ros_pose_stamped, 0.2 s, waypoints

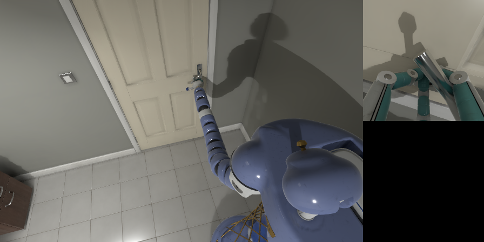R 55 -1218 950, -16 -97 -21, -36 -14 92, 0, tips 0 -7 143, 7 3 142, -4 3 142. Camera 398 69 2123, -8 -60 -79, -97 23 -7
pose: {position: {x: 0.0551, y: -1.2184, z: 0.9501}, orientation: {x: 0.752, y: -0.195, z: 0.056, w: 0.628}}
gripper: {position: 0.0000}
thumb: {thumb_x: 0.0000, thumb_y: -0.0072, thumb_z: 0.1431}
index: {index_x: 0.0069, index_y: 0.0033, index_z: 0.1423}
middle: {middle_x: -0.0044, middle_y: 0.0029, middle_z: 0.1416}

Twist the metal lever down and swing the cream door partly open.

pose: {position: {x: 0.0560, y: -1.1982, z: 0.9488}, orientation: {x: 0.750, y: -0.194, z: 0.059, w: 0.629}}
thumb: {thumb_x: 0.0000, thumb_y: -0.0002, thumb_z: 0.1400}
index: {index_x: -0.0041, index_y: -0.0027, index_z: 0.1364}
middle: {middle_x: 0.0046, middle_y: -0.0021, middle_z: 0.1366}
